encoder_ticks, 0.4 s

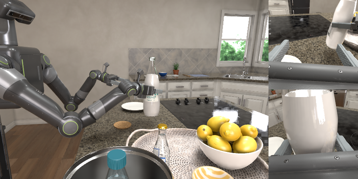R joints 45 -2 79 -145 50 -28, 762 -7 1111, 77 60 -20, 62 -79 0, 81. L joints 23 18 122 32 -64 -2, 614 184 1125, 88 -42 -21, -43 -91 0, 110. Torso joints 754. Camera 519 -894 1308, 15 97 -21, 99 -15 0
2563,2022,2946,403,2615,1729,81,2306,2254,3442,2417,1323,2026,110,754

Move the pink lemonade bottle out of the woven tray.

2536,1998,2928,423,2593,1673,71,2305,2254,3444,2417,1323,2026,110,754
